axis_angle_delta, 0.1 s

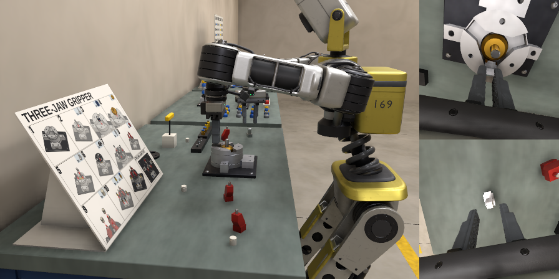R 288 -393 926, 0 0 -100, 96 29 0, 32. L 378 -14 949, 0 -1 -100, 0 100 -1, 11. Base. Camera 242 1135 1257, 13 -96 -26, -99 -13 0

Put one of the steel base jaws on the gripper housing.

left position: 0.0 0.0 -0.4; rotation: -0.99 0.07 -0.11 0.1; gripper: 0.0
